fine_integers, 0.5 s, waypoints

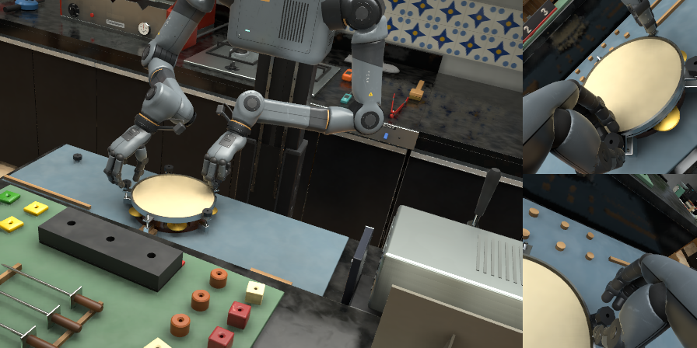R 500 -230 85, -1 1 -100, 86 -50 -1, 30, tips 17 24 123, 26 70 124, 6 71 125, -13 40 63. L 377 -37 80, 0 1 -100, -97 23 0, 19, tips 16 -28 123, 25 -63 124, 6 -63 124, -13 -40 63. Base. Camera 1590 374 815, -85 -20 -48, -30 94 14
49954,-23023,8491,-27150,-15616,28,3001,1676,2373,12282,2563,6997,12435,560,7051,12511,-1313,3975,6328,37694,-3694,7993,-19480,24619,76,1883,1603,-2763,12344,2498,-6307,12406,560,-6286,12391,-1317,-4007,6284,0,0,0

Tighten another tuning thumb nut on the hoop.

49918,-23087,8268,-20191,-23893,8,3120,1682,2264,12382,2607,7013,12435,560,7061,12508,-1319,3999,6604,37504,-3882,7953,-8358,30250,208,321,1753,-3860,12108,2498,-5962,12319,560,-6026,12306,-1320,-4009,5878,8,-2,6
